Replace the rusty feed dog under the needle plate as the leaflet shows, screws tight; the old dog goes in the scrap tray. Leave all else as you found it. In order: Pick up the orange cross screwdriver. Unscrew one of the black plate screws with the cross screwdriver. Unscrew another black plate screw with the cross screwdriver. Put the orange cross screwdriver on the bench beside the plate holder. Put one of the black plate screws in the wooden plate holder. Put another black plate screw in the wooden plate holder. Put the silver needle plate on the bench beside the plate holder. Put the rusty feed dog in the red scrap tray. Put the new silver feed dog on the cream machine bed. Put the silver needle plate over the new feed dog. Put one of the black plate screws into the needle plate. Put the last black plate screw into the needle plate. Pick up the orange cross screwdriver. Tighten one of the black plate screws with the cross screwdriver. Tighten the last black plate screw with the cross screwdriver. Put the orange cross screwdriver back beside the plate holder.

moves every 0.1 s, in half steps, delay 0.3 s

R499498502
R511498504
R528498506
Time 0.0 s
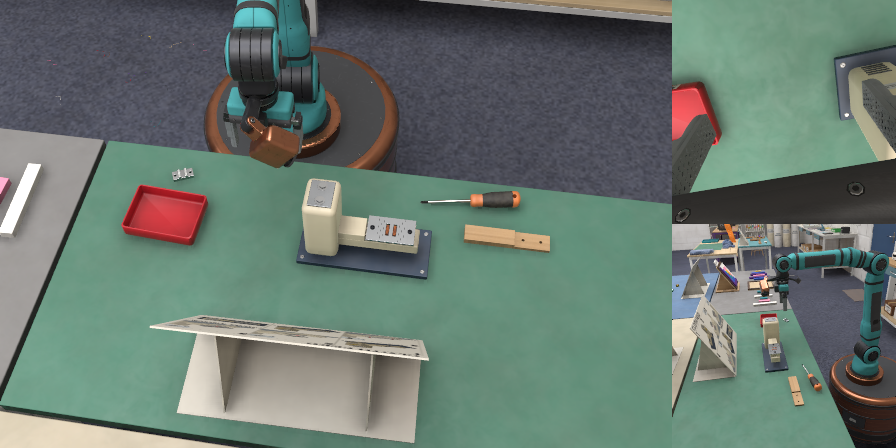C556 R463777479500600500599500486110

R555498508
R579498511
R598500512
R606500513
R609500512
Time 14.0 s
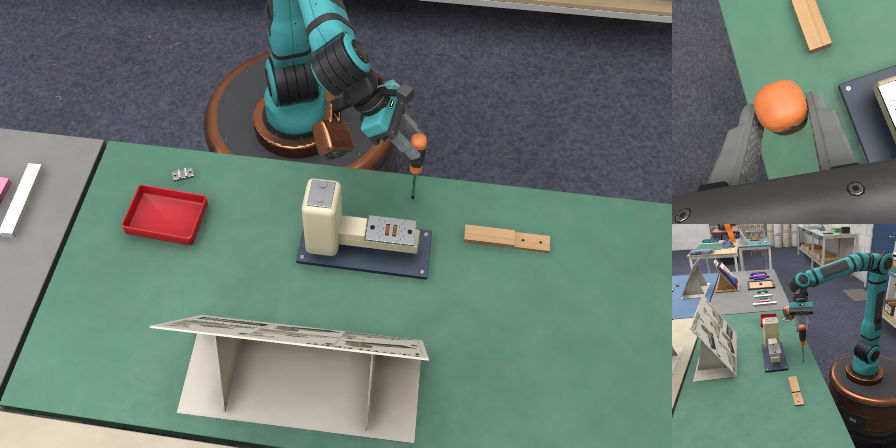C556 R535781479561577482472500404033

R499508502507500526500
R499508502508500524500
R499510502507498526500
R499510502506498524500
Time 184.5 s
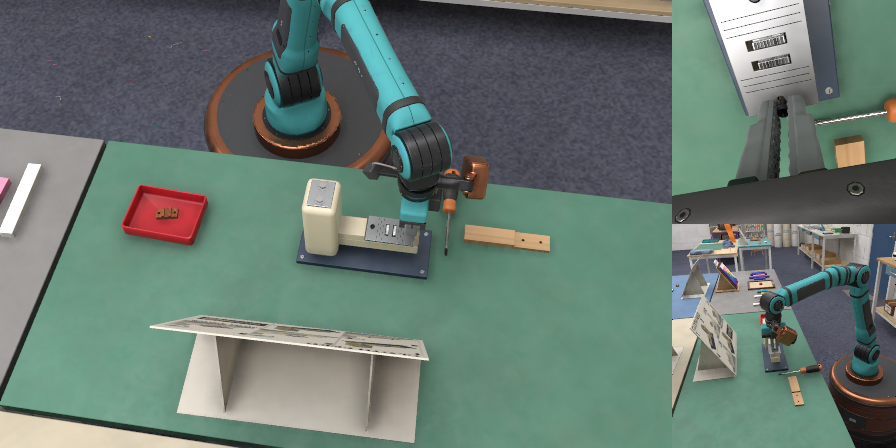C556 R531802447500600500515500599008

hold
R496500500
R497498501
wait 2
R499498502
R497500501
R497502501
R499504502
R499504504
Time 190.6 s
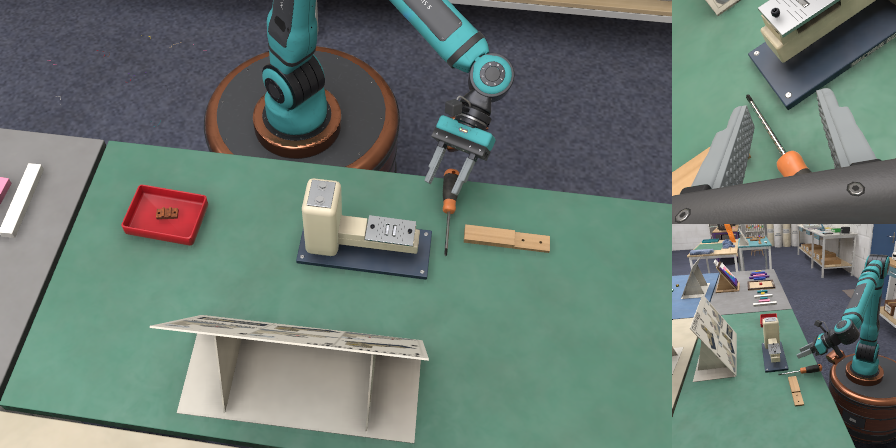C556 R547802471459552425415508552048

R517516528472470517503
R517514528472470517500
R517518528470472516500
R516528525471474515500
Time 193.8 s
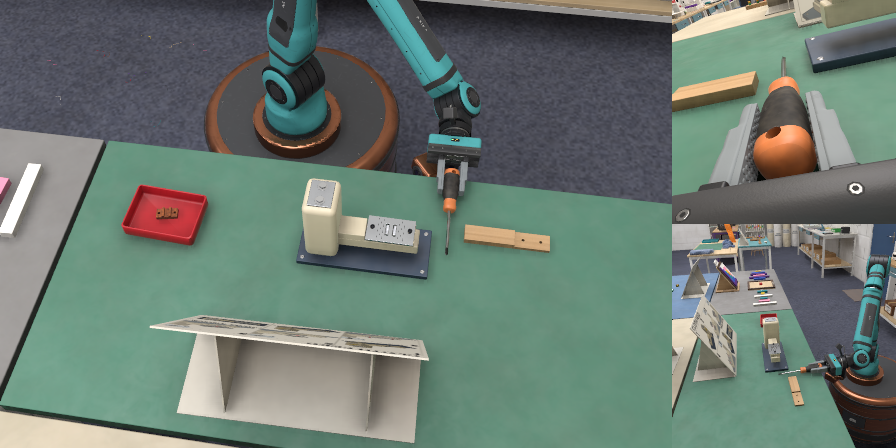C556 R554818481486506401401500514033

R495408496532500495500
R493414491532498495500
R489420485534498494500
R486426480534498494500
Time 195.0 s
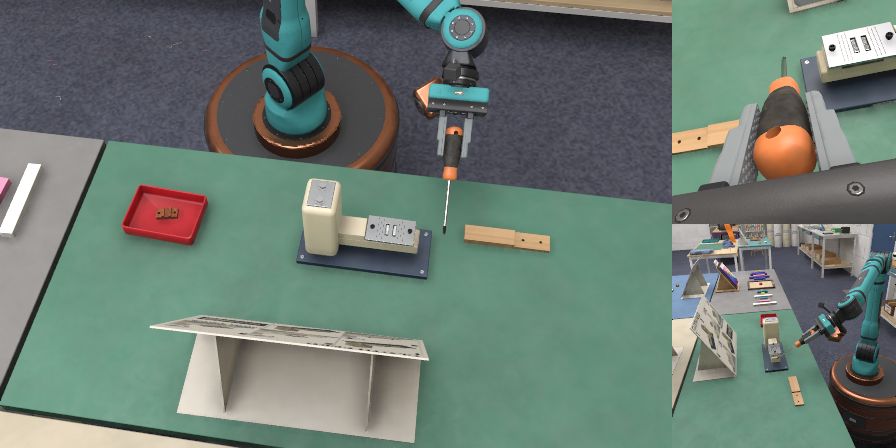C556 R550781474488557418401500514033

R478432479536500495500
R471440474536500495500
R453456465536498496500
R437474457536498496500
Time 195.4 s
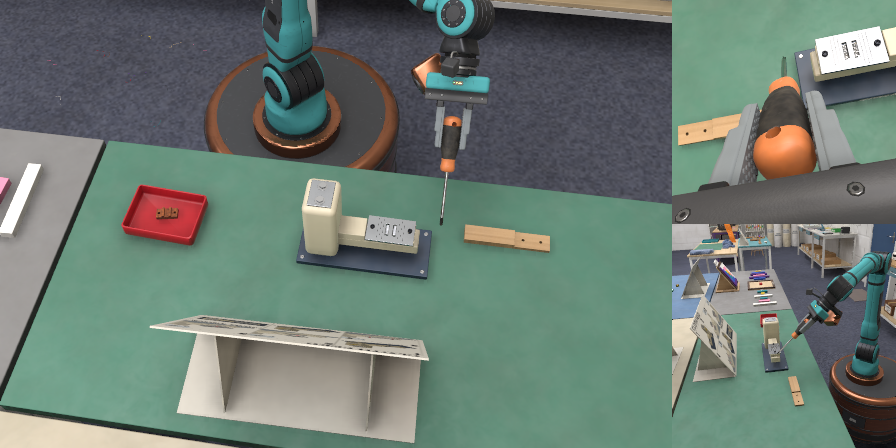C556 R547768470491575434401500514033

R424486452534496496500
R419490450536496496500
R417488449536496496500
R417488449535498498500
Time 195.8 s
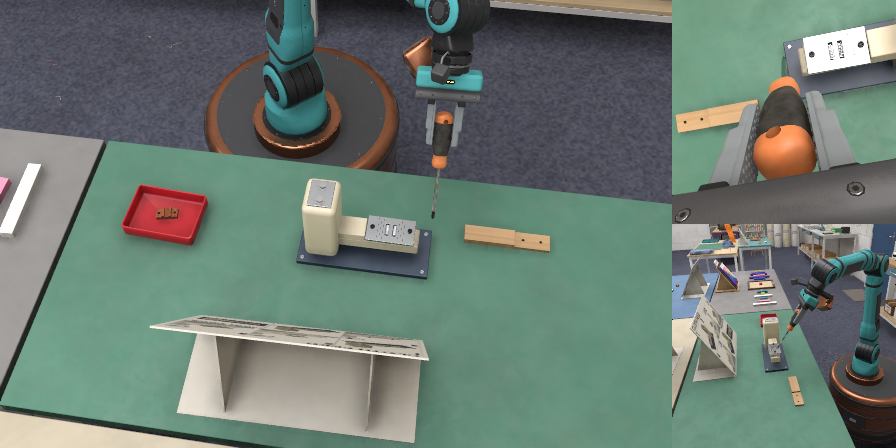C556 R541762465493586449401499513033

R417488449535498498500
R417488449535498498500
R419488450536496496500
R420490452536496496500
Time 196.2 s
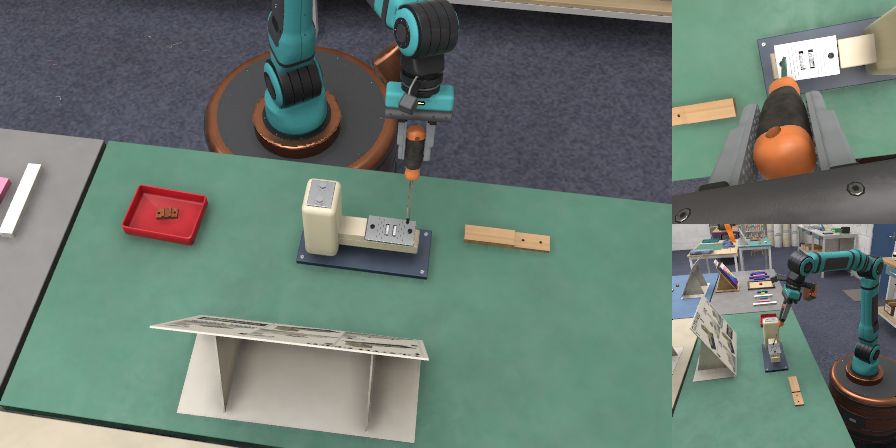C556 R528761457496595468401500510033

R428502458531496497500
R440516466524498499500
R461532479515498499500
R479536492
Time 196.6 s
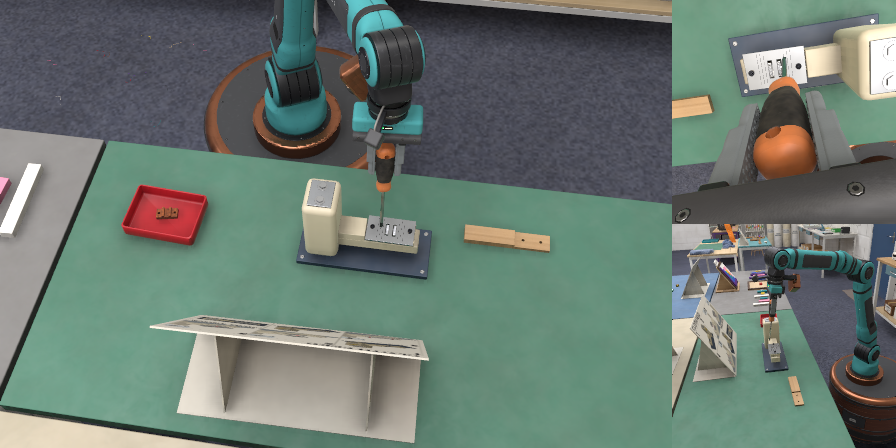C556 R513759447499600490400500508033

R492528499
R499514502
hold
hold
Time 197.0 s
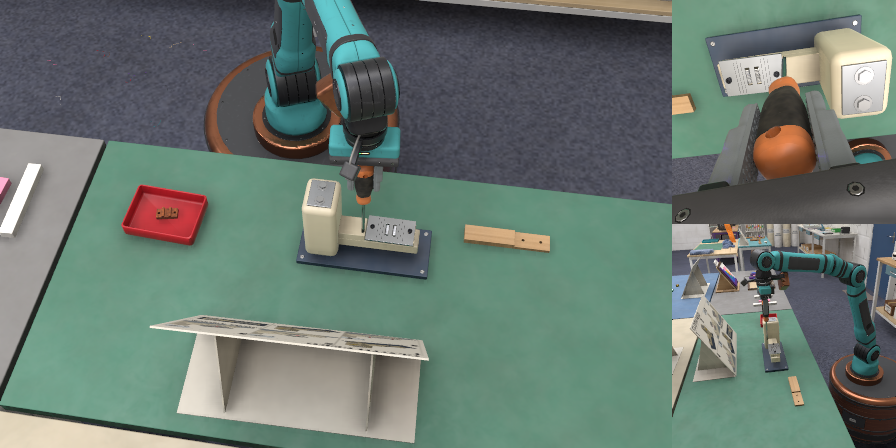C556 R507764443500600499400500507033

hold
hold
R497504507
R500512506502500501500
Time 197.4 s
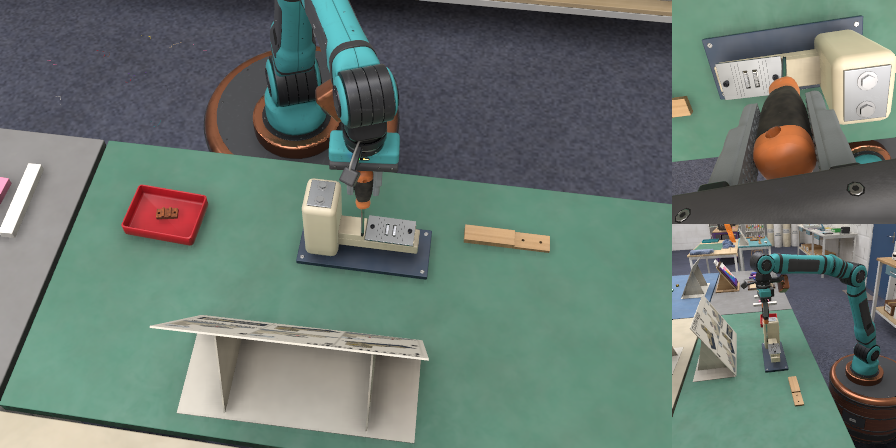C556 R507766443499600499400500507033

R500518506
R501518503
hold
hold
hold
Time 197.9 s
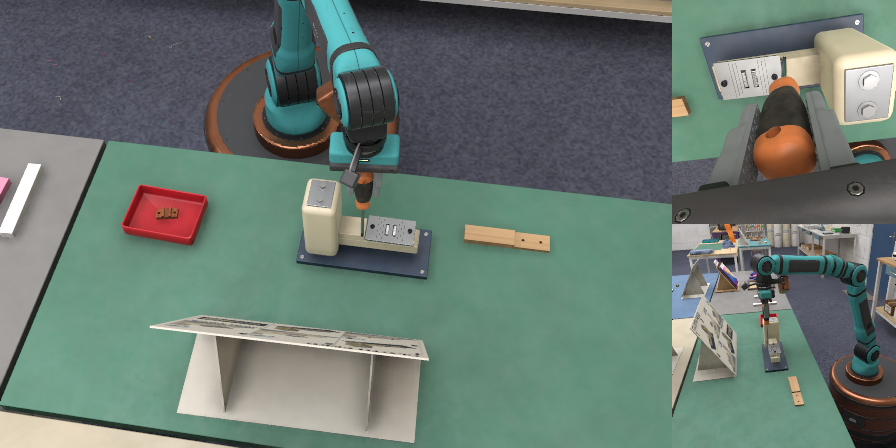C556 R507767444499600500400499507033

hold
R499498502
R502498501
hold
R502496501
R501496503
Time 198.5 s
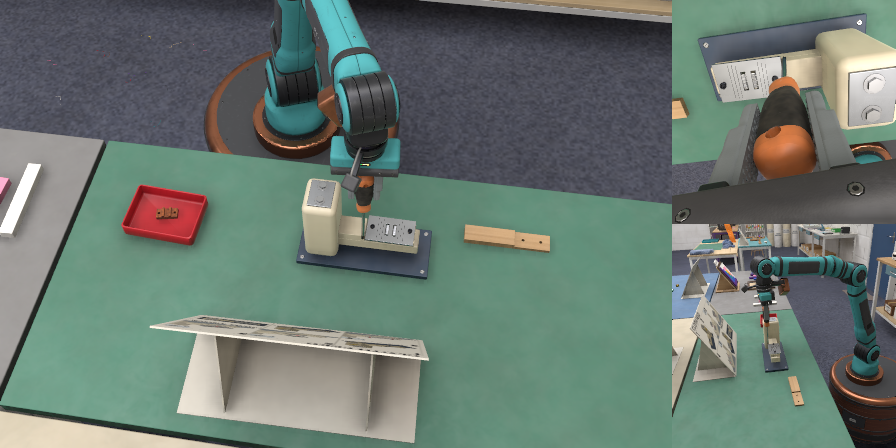C556 R508769444499600500400499507033

hold
hold
R497496503499500497500
hold
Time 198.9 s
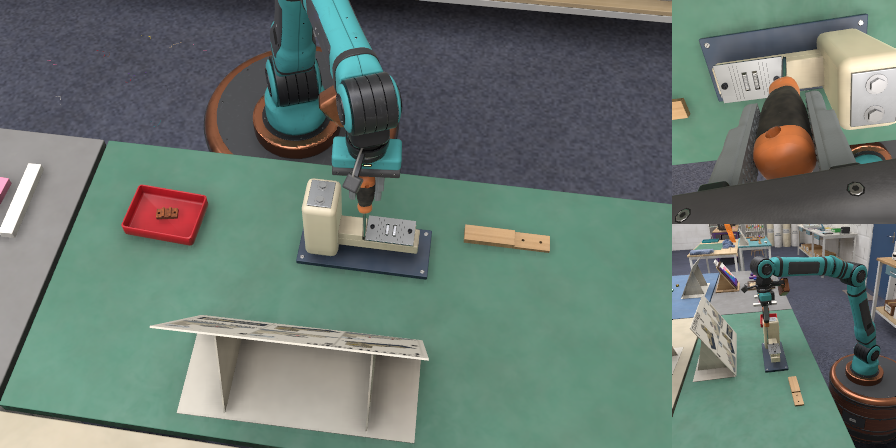C556 R508769444499600500400499507033

hold
hold
R497494503
R494488504
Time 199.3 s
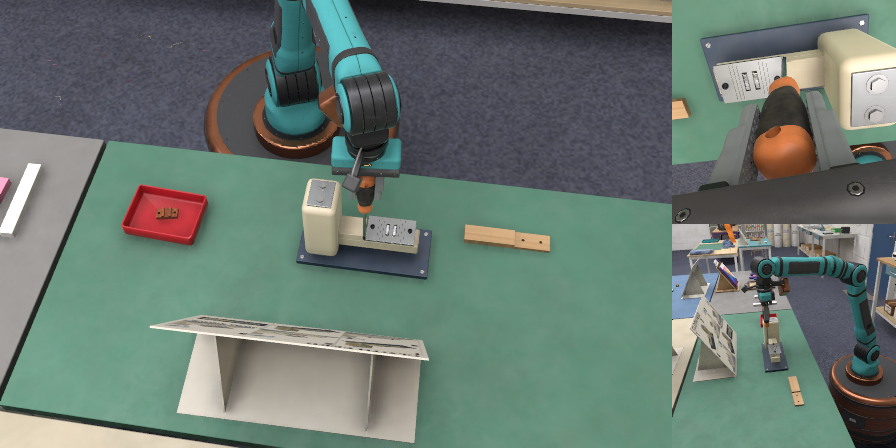C556 R508769444500600500400500507033

R494474504
R496460505
R505460510
R514468520
R525484531
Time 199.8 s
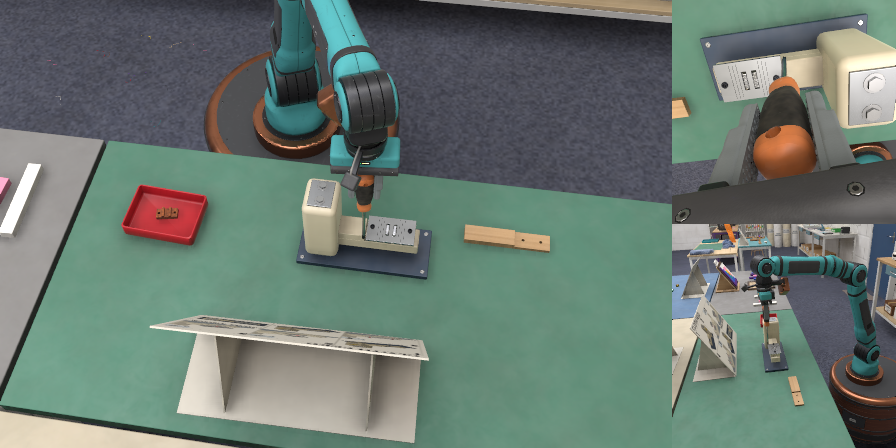C556 R508767444500600500400500507033

R527492536
R521502529
R510506519
R503506510
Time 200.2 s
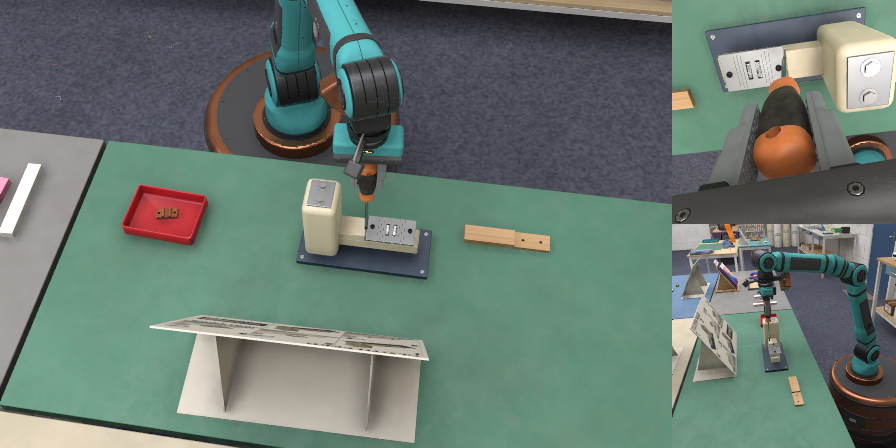C556 R510763447500600500400500507033

hold
hold
hold
R497500501
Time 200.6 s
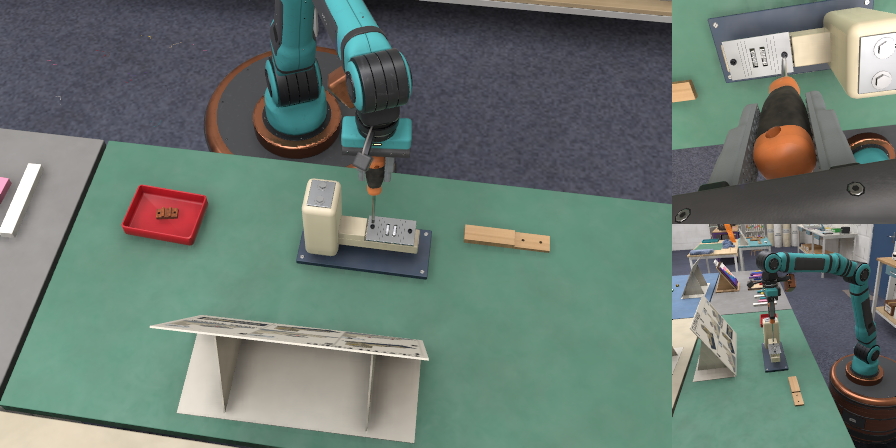C556 R512764450500600499400500507033

R497506501
R497510501
R497510501500508500500
R497506501500544500500
R499502502500586500500
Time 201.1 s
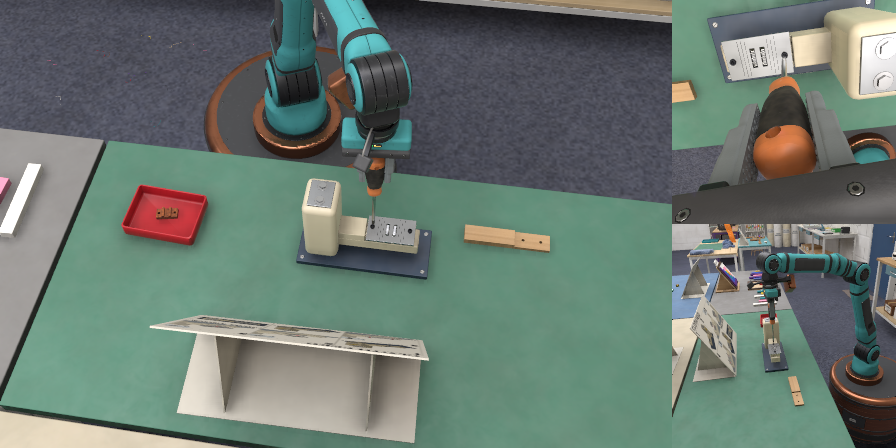C556 R512765450500600500400500507033

R499500502500620500500
R496500500501632498500
R497500503499636497500
R495500502499638497500
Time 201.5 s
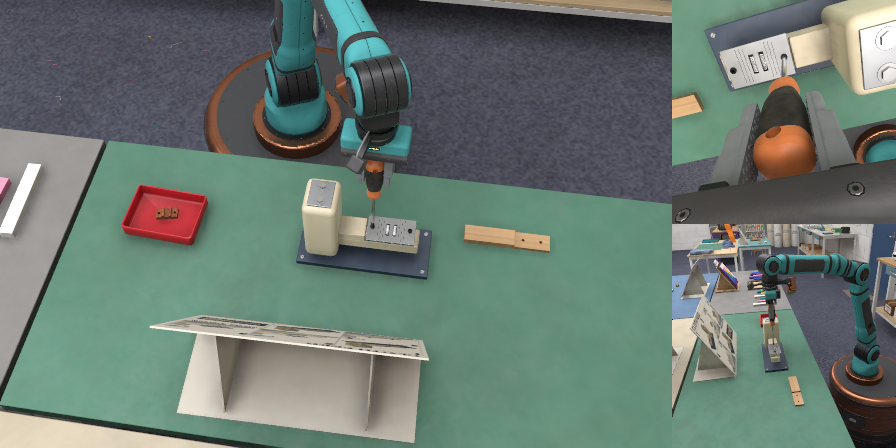C556 R512767449499600500403499526033

R499500504498638499500
R499500504498638499500
R499500504498638499500
R499500504498638499500
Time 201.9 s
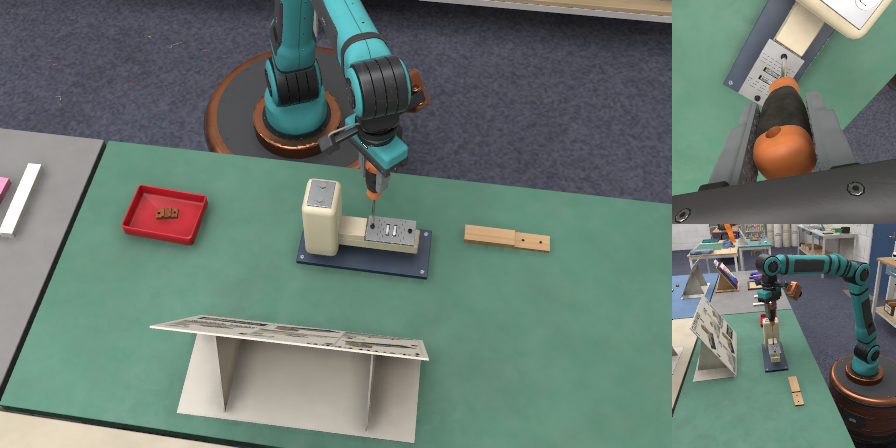C556 R512767450499600500448499585033

R499500504498638499500
R499500504498638499500
R499500504498638499500
R499500504498638499500
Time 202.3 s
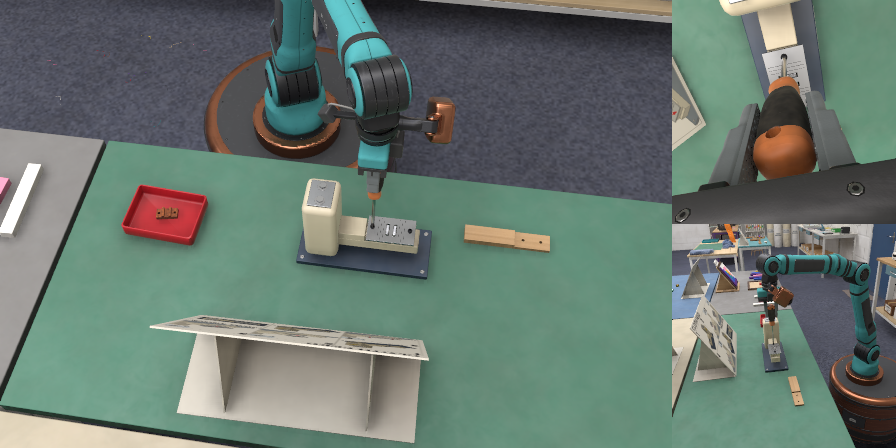C556 R512767450499600501524499597033

R501500503497638501500
R501500503497638501500
R501500503497638501500
R497500501498638499500
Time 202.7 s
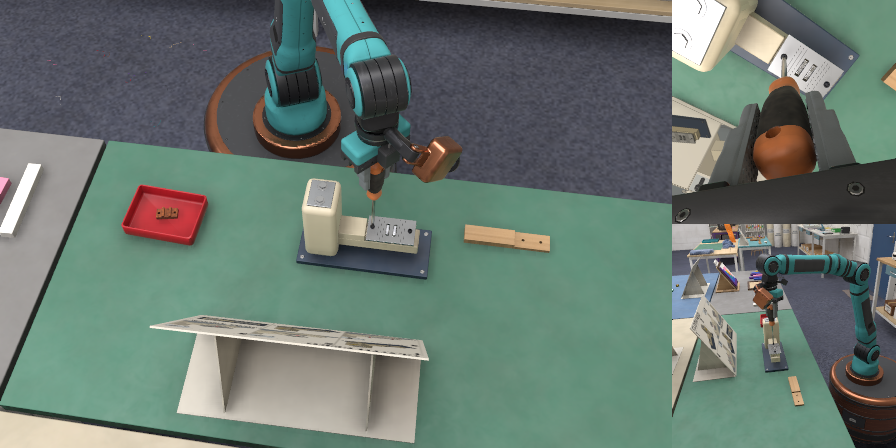C556 R512767450500600501586499552033

R497500501498638499500
R501500498499638502500
R500500500499638502500
R500500500499636502500
